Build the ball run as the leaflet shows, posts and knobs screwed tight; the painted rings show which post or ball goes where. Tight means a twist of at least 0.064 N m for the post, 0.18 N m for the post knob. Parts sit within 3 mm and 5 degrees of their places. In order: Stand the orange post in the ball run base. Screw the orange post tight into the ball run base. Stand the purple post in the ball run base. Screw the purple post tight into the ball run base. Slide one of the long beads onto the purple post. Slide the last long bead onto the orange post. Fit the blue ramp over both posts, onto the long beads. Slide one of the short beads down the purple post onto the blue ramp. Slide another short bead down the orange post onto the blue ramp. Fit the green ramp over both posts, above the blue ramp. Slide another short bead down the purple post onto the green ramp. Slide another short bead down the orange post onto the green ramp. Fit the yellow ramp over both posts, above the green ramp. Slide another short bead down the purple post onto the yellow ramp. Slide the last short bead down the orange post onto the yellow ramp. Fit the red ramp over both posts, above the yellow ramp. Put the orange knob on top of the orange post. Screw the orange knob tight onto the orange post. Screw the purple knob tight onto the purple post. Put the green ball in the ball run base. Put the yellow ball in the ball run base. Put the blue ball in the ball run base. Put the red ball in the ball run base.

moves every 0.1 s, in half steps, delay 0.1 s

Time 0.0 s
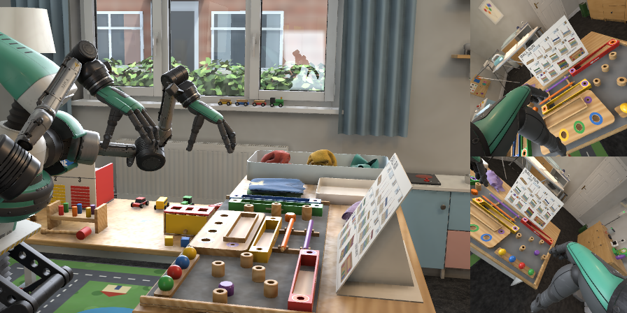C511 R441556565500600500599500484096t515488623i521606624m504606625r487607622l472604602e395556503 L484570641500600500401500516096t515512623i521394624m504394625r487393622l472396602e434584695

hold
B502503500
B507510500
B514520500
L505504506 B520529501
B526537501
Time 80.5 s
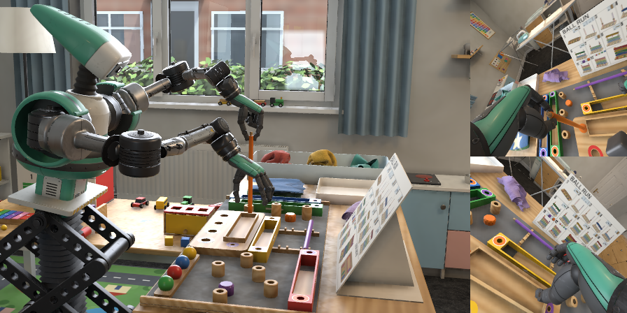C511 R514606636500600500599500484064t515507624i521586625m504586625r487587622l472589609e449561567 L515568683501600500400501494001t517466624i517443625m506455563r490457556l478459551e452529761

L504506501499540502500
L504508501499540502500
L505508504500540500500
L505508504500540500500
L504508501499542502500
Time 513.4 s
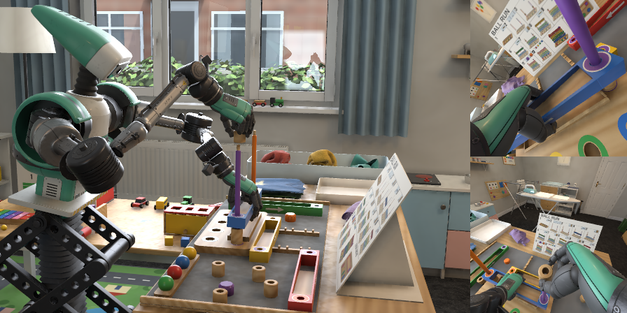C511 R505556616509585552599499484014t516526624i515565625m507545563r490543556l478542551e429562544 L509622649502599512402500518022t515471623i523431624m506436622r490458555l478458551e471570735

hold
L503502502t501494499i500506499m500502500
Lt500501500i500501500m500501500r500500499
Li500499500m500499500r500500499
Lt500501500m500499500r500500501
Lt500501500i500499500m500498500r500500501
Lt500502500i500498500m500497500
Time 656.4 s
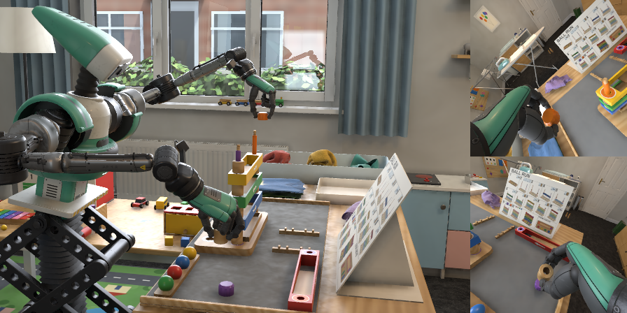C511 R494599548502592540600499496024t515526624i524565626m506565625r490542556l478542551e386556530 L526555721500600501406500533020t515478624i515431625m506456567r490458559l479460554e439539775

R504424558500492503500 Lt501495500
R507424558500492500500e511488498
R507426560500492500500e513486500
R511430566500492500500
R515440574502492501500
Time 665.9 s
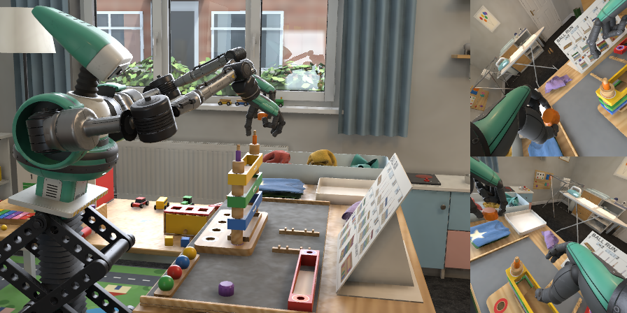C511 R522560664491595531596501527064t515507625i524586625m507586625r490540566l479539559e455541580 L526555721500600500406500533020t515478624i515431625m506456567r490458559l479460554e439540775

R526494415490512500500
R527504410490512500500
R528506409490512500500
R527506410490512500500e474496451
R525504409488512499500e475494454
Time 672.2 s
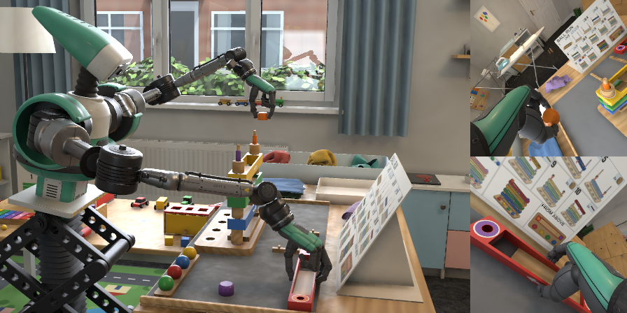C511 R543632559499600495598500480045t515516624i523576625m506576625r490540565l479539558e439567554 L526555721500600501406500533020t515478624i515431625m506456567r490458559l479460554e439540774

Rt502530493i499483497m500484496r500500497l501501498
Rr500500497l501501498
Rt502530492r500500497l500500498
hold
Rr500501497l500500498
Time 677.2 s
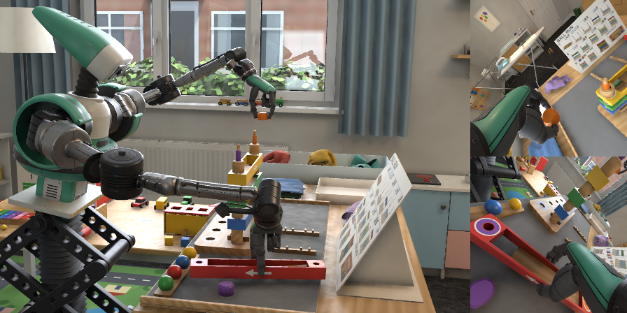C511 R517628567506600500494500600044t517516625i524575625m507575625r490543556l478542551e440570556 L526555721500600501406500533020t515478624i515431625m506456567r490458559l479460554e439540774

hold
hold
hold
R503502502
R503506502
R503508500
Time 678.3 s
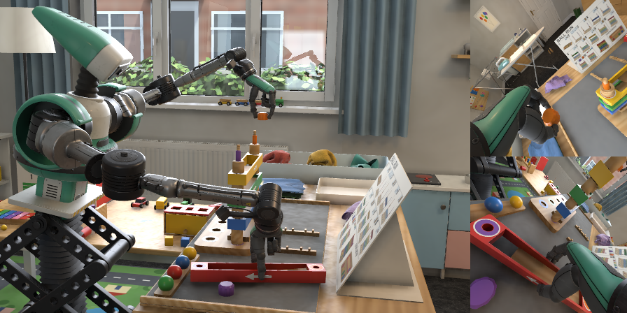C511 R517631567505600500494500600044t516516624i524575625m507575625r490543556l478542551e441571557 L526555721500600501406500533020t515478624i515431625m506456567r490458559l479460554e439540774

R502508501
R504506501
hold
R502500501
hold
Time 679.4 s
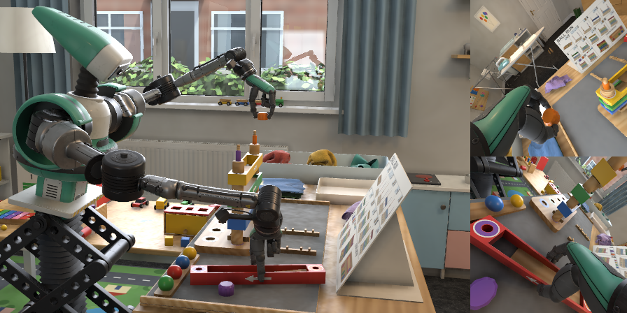C511 R517632567505600500494500600046t516515625i524576625m507576625r490543556l478542551e441571557 L526555721500600501406500533020t515478624i515431625m506456567r490458559l479460554e439540774

Rt500499500i500501500m500501500
Rt500499500
Rt500499500i500502500m500502500
Rt500499500i500502500m500502500
Rt500496500i500505500m500505500r500500501l500500501
Rt500491499i500510500m500510500r500498504l500499504
Rt500493500i500508500r500499503l501497504
Rt499496500r500498506l500499504
Rt499500500r500500504l500500503
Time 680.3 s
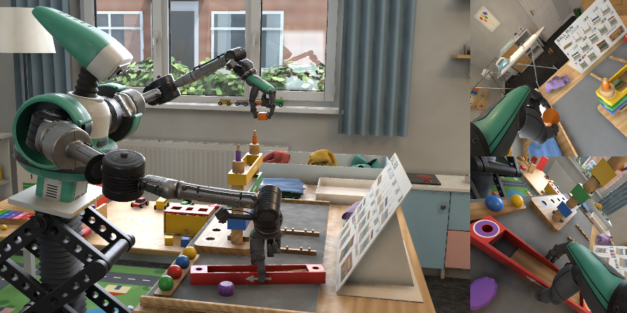C511 R517632567505600500494500600066t516506624i524587625m507587626r490542559l479539554e441571557 L526555721500600501406500533020t515478624i515431625m506456567r490458559l479460554e439540774

Rr500500504l500500503
Rr500500502
Rr500500502l500500502
hold
Rr500499501l501500501
R504496501r500499501l501499501
R503488502
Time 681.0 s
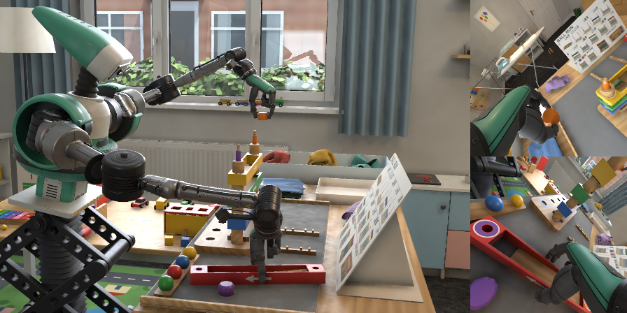C511 R517632567505600500494500600066t515506624i524587625m507587625r490541565l478540559e441571557 L526555721500600501406500533020t515478624i515431625m506456567r490458559l479460554e439540774

R503476502
R502466501
R502466501500508500500
R501474498502520501500
R501486498502530501500
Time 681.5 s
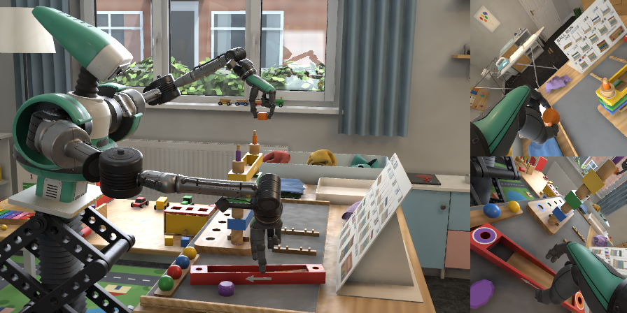C511 R517624567506600500498500600066t515506624i524587625m507588625r490540566l479539560e438569553 L526555721500600500406500533020t515478624i515431625m506456567r490458559l479460554e439540774

R501494498502534501500
R501500498500536503500
R503502500500538503500
R503500500500538500500e456494465
R501500498500538500500
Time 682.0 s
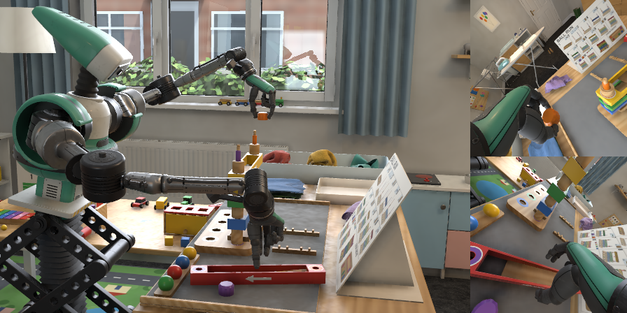C511 R517622566504600499527500596066t515506624i524587625m507588625r490540566l479539560e431569547 L526555721500600500406500533020t515478624i515431625m506456567r490458559l479460554e439540774

R501500498502536501500
R503502500502536501500
R503500500502538501500
R500500500500538500500
R500500500500536500500
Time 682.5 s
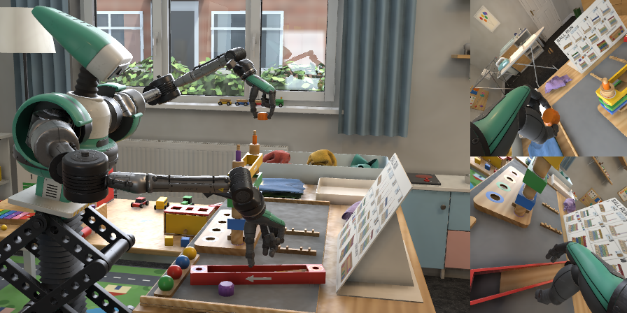C511 R517622566502600499561500579066t515506624i524587625m507588625r490540566l479539560e421567540 L526555721500600501406500533020t515478624i515431625m506456567r490458559l479460554e439540775

R502500501502536501500
R504502501502538501500
R503502502502538501500
R503502502500538500500
R503500502500536500500e478484486
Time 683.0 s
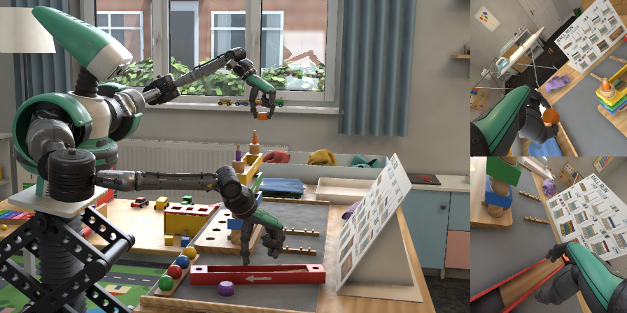C511 R517622566501600499584500554066t515506624i524587625m507588625r490540566l479539560e416566537 L526555721500600501406500533020t515478624i515431625m506456567r490458559l479460554e439540775

R503502502502536501500
R503504502502538501500
R502504501502538501500
R502502501500538500500
R502500501500538500500
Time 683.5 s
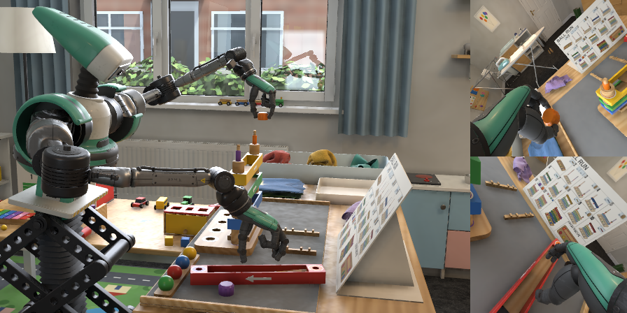C511 R517622566500600500596500526066t515506624i524587625m507588625r490540566l479539560e415564536 L526555721500600500406500533020t515478624i515431625m506456567r490458559l479460554e439540774

R503500502502536501500
R503502502502524501500
hold
hold
hold
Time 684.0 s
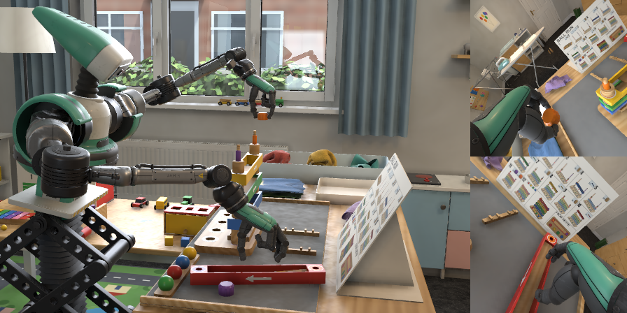C511 R517621566500600500600500502066t515506624i524587625m507588625r490540566l479539560e415564536 L526555721500600501406500533020t515478624i515431625m506456567r490458559l479460554e439540774

R502502501500514500500
R502502501500530500500
R503502502500538500500
R503502502500538500500
R503502502500538500500
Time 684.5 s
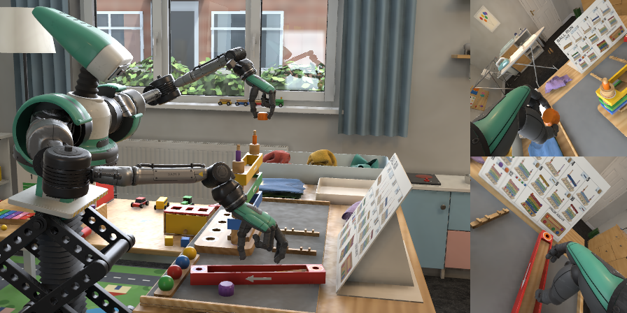C511 R517621566500600501599500484066t515506624i524587625m507588625r490540566l479539560e416565537 L526555721500600501406500533020t515478624i515431625m506456567r490458559l479460554e439540774

R502504501500538500500e503496502
R502504501502536501500
R502500501503536500500
R500504503500538500500
R503502502500538500500
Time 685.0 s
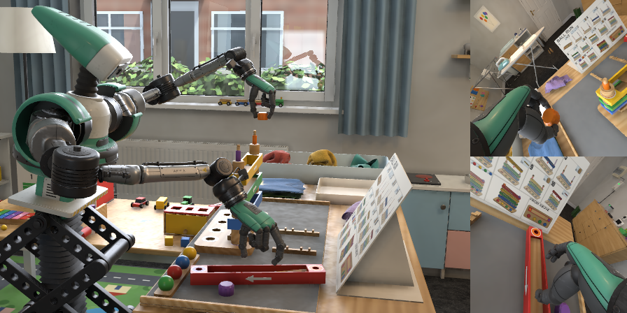C511 R517621566501600502588500452066t515506624i524587625m507588625r490540566l479539560e420565539 L525555721500600501406500533020t515478624i515431625m506456567r490458559l479460554e439540775

R505504504500536500500
R503504502500536500500
R502506504500538500500
R502508504500538500500
R502508504500538500500e517500510
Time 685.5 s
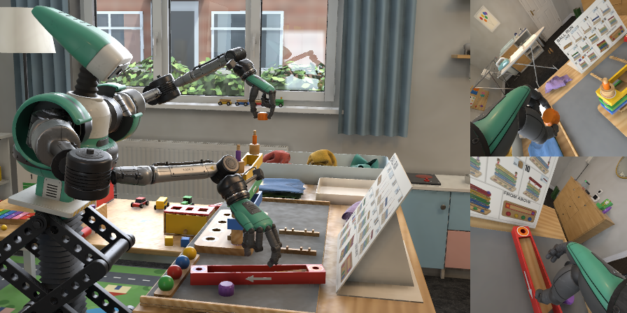C511 R517622566503600502566500425066t515506624i524587625m507588625r490540566l479539560e426567543 L526555721500600501406500533020t515478624i515431625m506456567r490458559l479460554e439540775

R502506504500536500500
R502504504500536500500
R502506504500536500500
R503506502500538500500
R503506502500538500500
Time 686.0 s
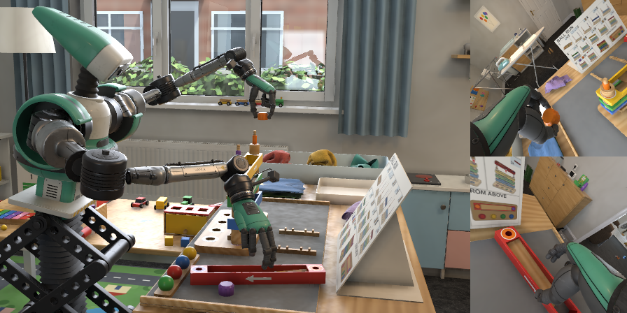C511 R517623566504600502537500407066t515506624i524587625m507588625r490540566l479539560e433569548 L526555721500600501406500533020t515478624i515431625m506456567r490458559l479460554e439540774

R502506504500536500500
R502508504500532500500
R503506502500524500500
R502504501500514500500
R502502501500506500500
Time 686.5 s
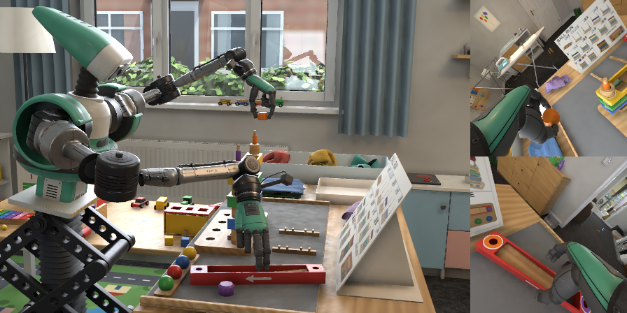C511 R517624567505600501508500400066t515506624i524587625m507588625r490540566l479539560e438571554 L526555721500600501406500533020t515478624i515431625m506456567r490458559l479460554e439540774

hold
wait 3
R503506502
R502512501
R502520501
R502524501
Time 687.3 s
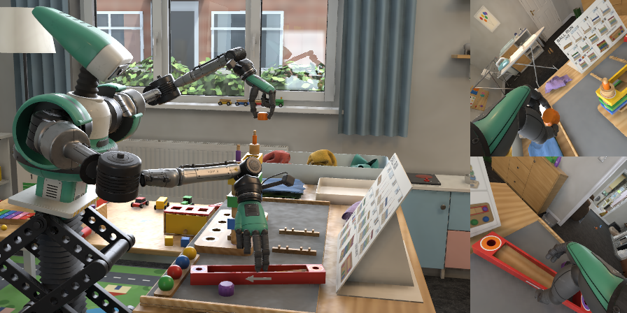C511 R517625567505600501505500400066t515506624i524587625m507588625r490540566l479539560e438571555 L526555721500600501406500533020t515478624i515431625m506456567r490458559l479460554e439540774

R500526503e492502491
R500528503
R503522502
R503516502
hold
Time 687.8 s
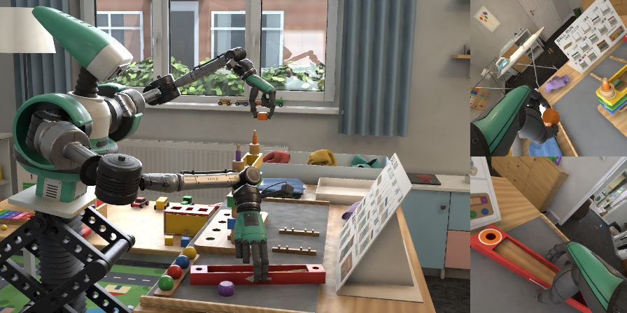C511 R516631567505600501505500400066t515506624i524587625m507588625r490540566l479539560e438573555 L526555721500600501406500533020t515478624i515431625m506456567r490458559l479460554e439540774

hold
hold
Rt500505500i500495500m500495500
hold
Rt500505500i500495500m500495500
Rt500505500i500495500m500495500
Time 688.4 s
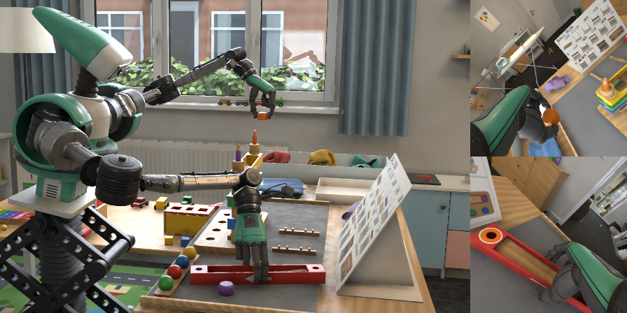C511 R516631567505600501505500400059t515510624i524583625m507584626r490540566l479539560e438573555 L526555721500600501406500533020t515478624i515431625m506456567r490458559l479460554e439540774

Ri500495500m500495500
Rt500504500i500495500m500495500
Rt500504500i500499500m500495500
Rt500504500i500501500m500498500
Rt500505500i499496500m500497499
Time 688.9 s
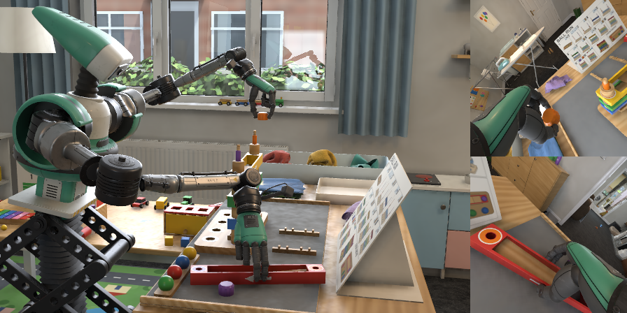C511 R516631567505600501505500400047t515516625i524578626m507578626r490540566l479539560e438573555 L526555721500600501406500533020t515478624i515431625m506456567r490458559l479460554e439540774

Rt501517497i499490498m499491497r500500498l500501498
Rt502527493i499485497m499486495r500500497l501500497
Rt503529492i499485497m499485495r500500497l501500497
Rt503530492i499484497m500484496r500500497l501500497
Rr500500497
Rr500500497l500500498
R504498501t502530492r500500497l500500498
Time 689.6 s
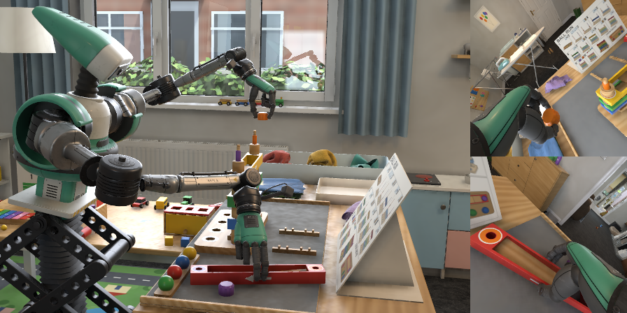C511 R516631567505600501505500400044t515517624i524576625m507576625r490540561l480539555e438573555 L526555721500600501406500533020t515478624i515431625m506456567r490458559l479460554e439540774

R503488500
R502472497r500501498l500501498
R502454494
R502440494498498499500
R505432494498496499500r499501499l500501499
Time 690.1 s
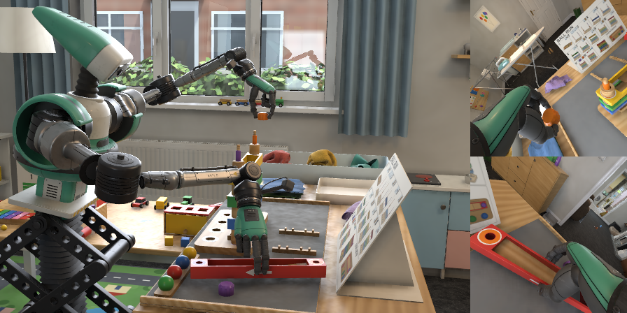C511 R516626566505600501505500400044t515517624i524576625m507576625r491540558l479540552e438571554 L526555721500600501406500533020t515478624i515431625m506456567r490458559l479460554e439540774

R507432498499492502500e488468479
R504432501499488502500e488466479
R503432502500486500500r500501499l500501499e484470478
R503432502500484500500e481472478
R502434501500484500500e483472480
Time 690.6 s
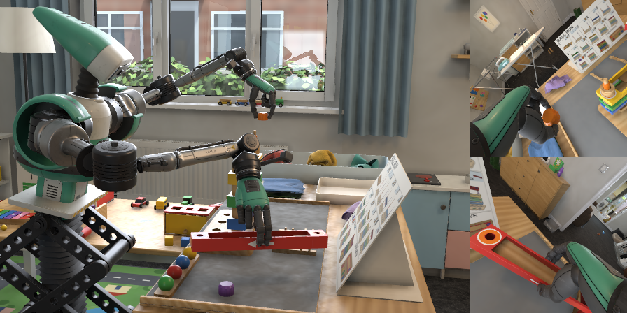C511 R517607565506600500513500401044t515517624i524576625m507576625r490541557l478541551e437564551 L526555721500600500406500533020t515478624i515431625m506456567r490458559l479460554e439540774

R502434501500484500500
R503432502500484500500
R503432502500484500500
R503434502502484501500
R504438508499482502500
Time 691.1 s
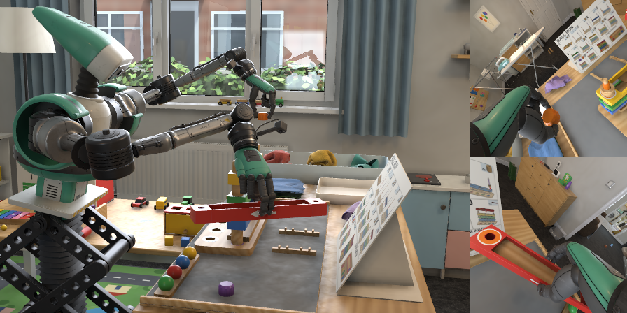C511 R517589565506600501528500404044t515517624i524576625m507576625r490542556l478542551e436557549 L526555721500600501406500533020t515478624i515431625m506456567r490458559l479460554e439540774

R504444515500480500500
R503450522500476500500
R502452527500474500500e484478488
R503454530500472500500e484478488
R503456530500472500500
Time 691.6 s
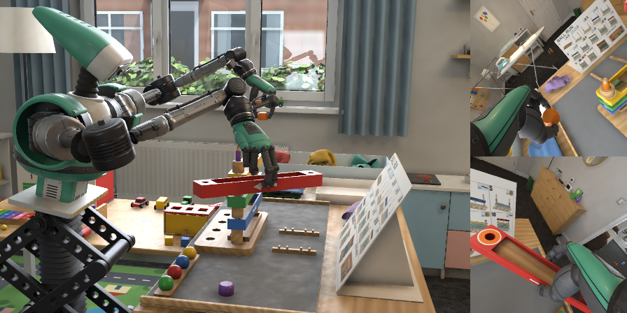C511 R517573570505600502549500413044t515517624i524576625m507576625r490542556l478542551e435550549 L526555721500600501406500533020t515478624i515431625m506456567r490458559l479460554e439539775

R503458530500472500500
R506454529500472500500
R506456529500472500500
R504456528500472500500
R501456528500472500500
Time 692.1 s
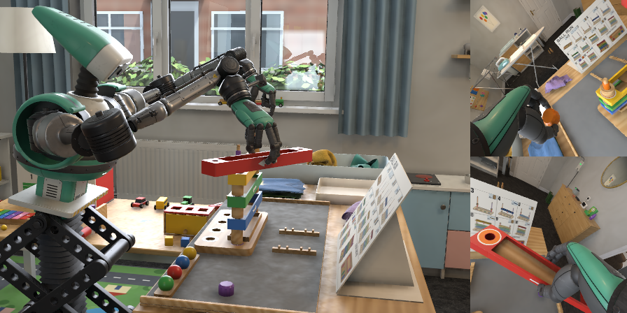C511 R517561577504600503570500428044t515517624i524576625m507576625r490542556l478542551e435546549 L526555721500600501406500533020t515478624i515431625m506456567r490458559l479460554e439540775

R502464521500480500500
R503482512501490498500t504531492r500501499
hold
hold
hold
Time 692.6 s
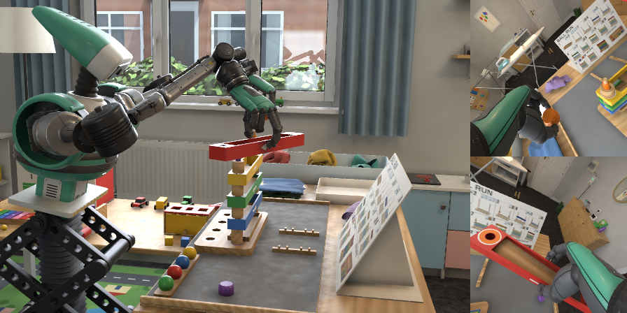C511 R517555580504600504578499437044t516517624i524576625m507576625r490543556l478542551e436544550 L526555721500600501406500533020t515478624i515431625m506456567r490458559l479460554e439540775

R502490521500490503500
R501480543499482502500
R499480559500478500500e499488502
R497490568500480500500e500490503
R497494570500480500500
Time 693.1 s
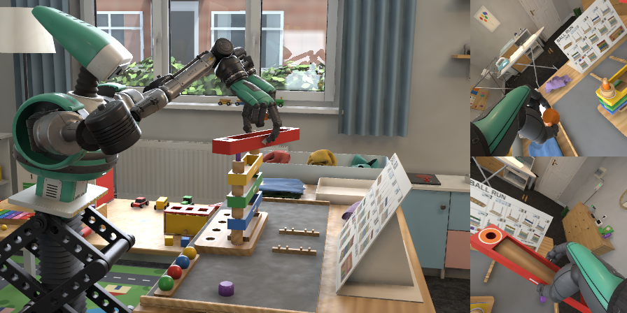C511 R516552589503600504585500447044t516517624i524576625m507576625r490543556l478542551e438542553 L526555721500600501406500533020t515478624i515431625m506456567r490458559l479460554e439539775

R499496572500480500500
R496496569502480501500
R491498568502480501500
R493498570500480500500
R495496571500482500500
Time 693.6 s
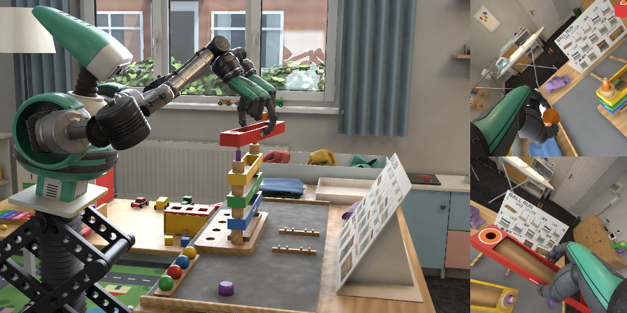C511 R514551607502600505593500464044t516517624i524576625m507576625r490543556l478542551e443541559 L526555721500600501406500533020t515478624i515431625m506456567r490458559l479460554e439540775

R495496571500482500500t502531492
R495498571500482500500e506494509
R496500569502484501500
R500502567502488501500
R500504570
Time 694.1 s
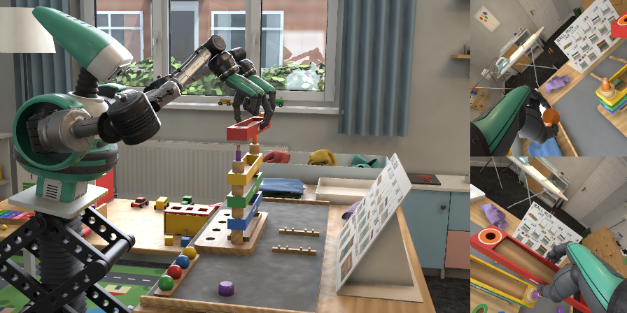C511 R512550623501600505597500477044t516517624i524576625m507576625r490543556l478542551e447540565 L526555721500600501406500533020t515478624i515431625m506456567r490458559l479460554e439540774

R500510570
R500514570
R500514570
R500516567
R499514562e506494522
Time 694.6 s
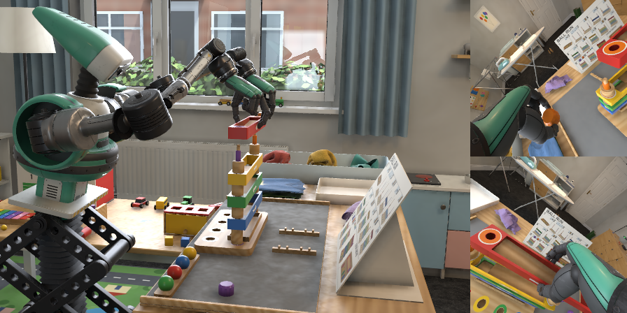C511 R511552641501600505598500480044t516517624i524576625m507576625r490543556l478542551e453539576 L526555721500600501406500533020t515478624i515431625m506456567r490458559l479460554e439540774

R501512546
R503508530501498498500
R505506514
hold
hold
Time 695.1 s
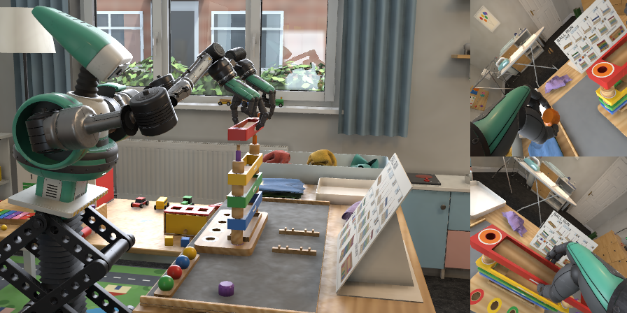C511 R511555651501600505598500481044t516517624i524576625m507576625r490543556l478542551e455538583 L526555721500600501406500533020t515478624i515431625m506456567r490458559l479460554e439540774

hold
hold
R503502502
hold
R505502504
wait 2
R503502502
Rt501531492
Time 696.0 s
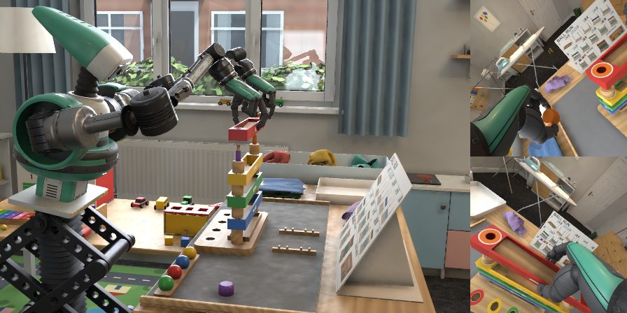C511 R511555652501600506598500481044t516517624i524576625m507576625r490543556l478542551e455538583 L526555721500600501406500533020t515478624i515431625m506456567r490458559l479460554e439540774

hold
R502502501
R500504500
R500506500503500500500
R501508498504500501500
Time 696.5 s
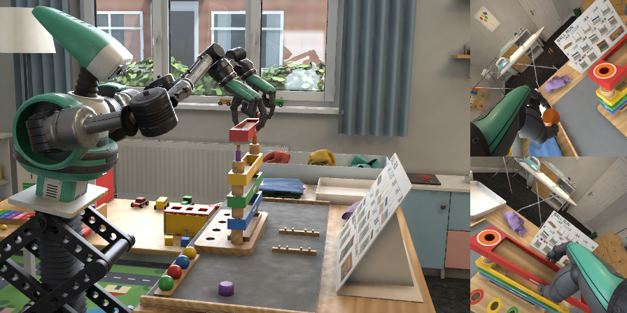C511 R511555651501600506598500481044t514517624i524576625m507576625r490543556l478542551e455539582 L526555721500600501406500533020t515478624i515431625m506456567r490458559l479460554e439540774

R501510498
R502510501
R503512502
R503512502
R503514502
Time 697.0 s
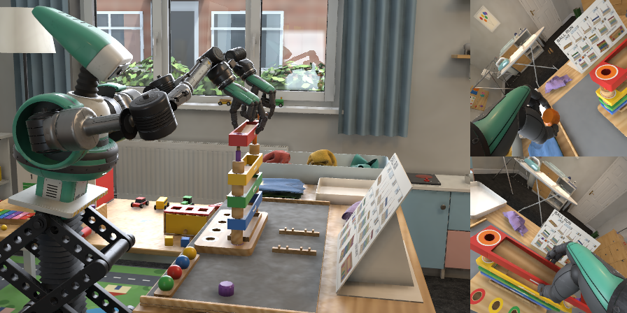C511 R511558651501600507598500481044t514517624i524576625m507576625r490543556l478542551e455540581 L526555721500600501406500533020t515478624i515431625m506456567r490458559l479460554e439540774

R503514502
R503512502
R503510502
R503510502t503531492
R503512502
